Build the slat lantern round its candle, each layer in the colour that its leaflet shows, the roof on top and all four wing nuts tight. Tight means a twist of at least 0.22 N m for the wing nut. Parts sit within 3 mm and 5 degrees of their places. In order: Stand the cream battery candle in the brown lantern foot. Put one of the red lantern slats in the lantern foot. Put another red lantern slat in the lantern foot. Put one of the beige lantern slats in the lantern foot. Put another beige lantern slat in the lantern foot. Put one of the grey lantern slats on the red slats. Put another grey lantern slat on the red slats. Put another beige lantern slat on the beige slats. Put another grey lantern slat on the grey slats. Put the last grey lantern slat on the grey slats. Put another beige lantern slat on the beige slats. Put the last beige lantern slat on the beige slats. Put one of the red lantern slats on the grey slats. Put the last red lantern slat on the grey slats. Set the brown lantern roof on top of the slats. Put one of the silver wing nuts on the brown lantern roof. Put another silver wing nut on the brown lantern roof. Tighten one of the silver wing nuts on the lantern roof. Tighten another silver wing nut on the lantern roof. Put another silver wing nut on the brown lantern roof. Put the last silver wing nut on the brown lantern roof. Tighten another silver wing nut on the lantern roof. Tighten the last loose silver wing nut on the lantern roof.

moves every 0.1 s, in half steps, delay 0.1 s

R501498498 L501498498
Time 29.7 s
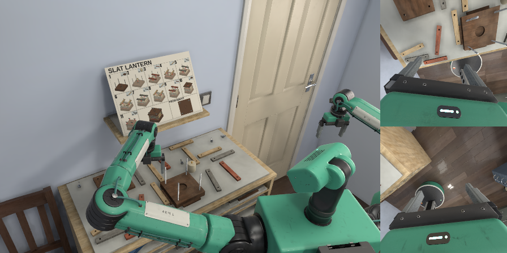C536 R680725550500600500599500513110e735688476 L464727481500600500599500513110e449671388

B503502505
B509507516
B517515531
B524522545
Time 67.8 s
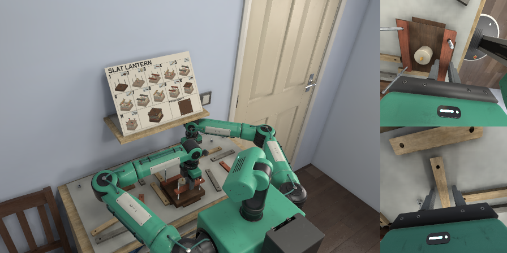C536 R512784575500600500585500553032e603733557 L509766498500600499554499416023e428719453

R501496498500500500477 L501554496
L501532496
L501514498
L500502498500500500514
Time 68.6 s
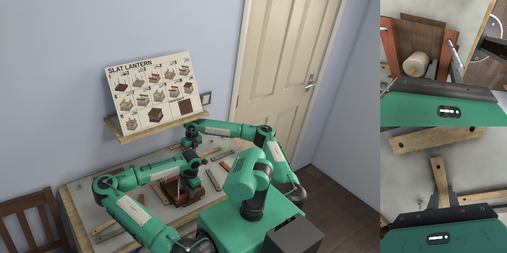C536 R512784575500600500585500553023e603733557 L509777498500600499554499416033e428726454

hold
R501488496 L499482496
R504480489 L494466493
R512482462502500501500 L477458483
R522488435502502501500 L458460471500502500500
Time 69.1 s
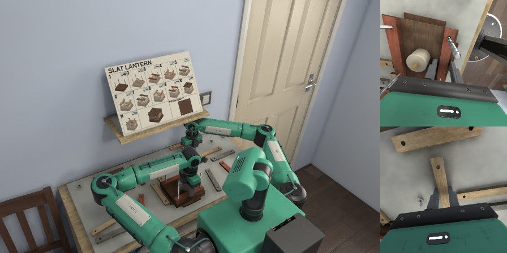C536 R512783574500600500585500553023e603732557 L508774497500600499554500416033e427724453

R529490415502502501500 L434468458
R532488402505500503500e535492500 L416478448498502500505
R530478400503500503500e531486499 L406488442498500500500
R527466405500502502500e516484498 L400496442500498500505
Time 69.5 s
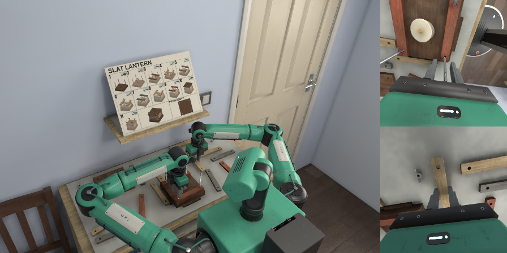C536 R518780557498600504585500553023e612731557 L494767489500600499553499415034e418722439

R518450413e501474498 L394504445500496500500
R508432422497500497500 L389510450500492500504
R501414426495500495500 L386514453500492502500
R493404430495500495500 L386514455500492502500e483518385
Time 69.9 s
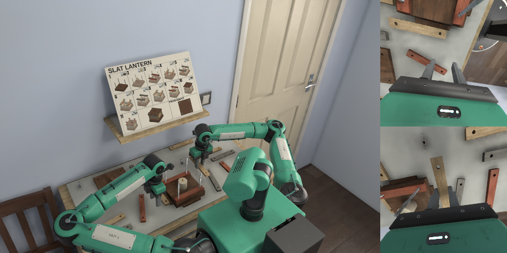C536 R522768536498600503585500552023e613724556 L468768476501600500556499417043e407727412

R484402432497498497500 L387514457500492500500
R474410436497498497500 L387518457500492500500
R469438448498498499500 L387520457500490502500
R470466460498498500500 L389520457499490502504
